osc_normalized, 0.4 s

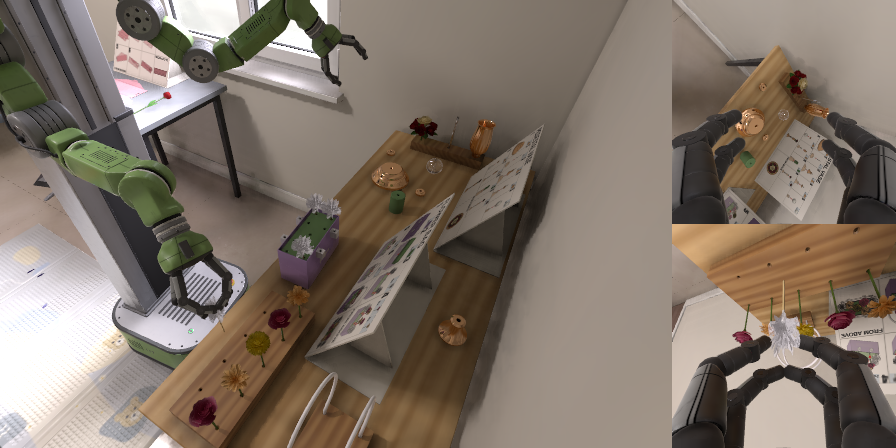R 568 -300 951, 63 -34 -69, 47 88 -1, 25, tips 18 -21 146, 18 20 145, -18 6 141, -18 -6 141. L 511 538 1095, 53 41 -74, 58 46 67, 95, tips 18 56 147, 18 -55 147, -18 -55 147, -18 55 147. Base. Camera 909 -557 1535, -26 66 -70, 92 38 2

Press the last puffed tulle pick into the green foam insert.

[0.019, 0.553, 0.099, -0.007, 0.002, 0.361, 0.88, -0.001, 0.024, -0.006, 0.000, -0.007, 0.000, 0.000, -0.016, 0.001, 0.000, 0.016, 0.002, 0.000, 0.000, 0.000, 0.000, 0.000, 0.000, -0.51, 0.000, 0.000, 0.000, 0.000, 0.000, 0.000, 0.000, 0.000, 0.000, 0.000, 0.000, 0.000, 0.000, 0.000, 0.000]
